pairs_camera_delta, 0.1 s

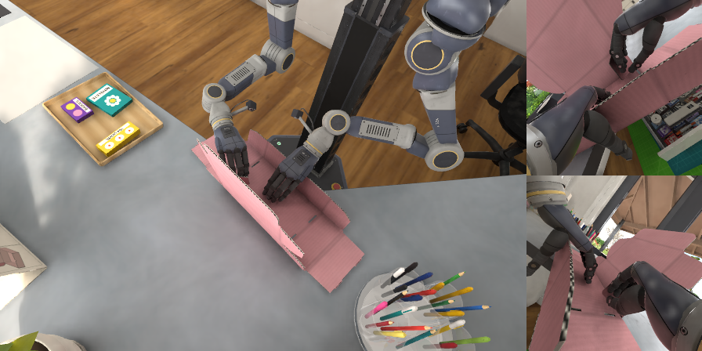R -59 -5 889, 16 93 32, 33 26 -91, 4, tips 15 37 124, 21 56 126, 4 56 125, -12 56 122, -28 59 109. L 49 26 931, -29 64 71, 65 -41 64, 96, tips 14 13 123, 21 -106 124, 4 -107 125, -12 -106 121, -28 -103 103. Base. Camera 1554, 11 -51 -86

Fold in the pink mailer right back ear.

R: position x=+2 y=+5 z=-3 rotation rx=+0.1 ry=+0.2 rz=+0.7 grip=+1 thumb thumb_x=+0 thumb_y=+0 thumb_z=+0 index index_x=+0 index_y=+0 index_z=+0 middle middle_x=+0 middle_y=+0 middle_z=+0 ring ring_x=+0 ring_y=+1 ring_z=+0 little little_x=+0 little_y=+1 little_z=+0 | L: position x=+0 y=+5 z=+9 rotation rx=+1.9 ry=+1.8 rz=-0.5 grip=-6 thumb thumb_x=+0 thumb_y=+0 thumb_z=+0 index index_x=+0 index_y=+0 index_z=+0 middle middle_x=+2 middle_y=+8 middle_z=+2 ring ring_x=+0 ring_y=+0 ring_z=+0 little little_x=+0 little_y=-1 little_z=+0 | base forward=+0 left=+0 turn_left=+0.0
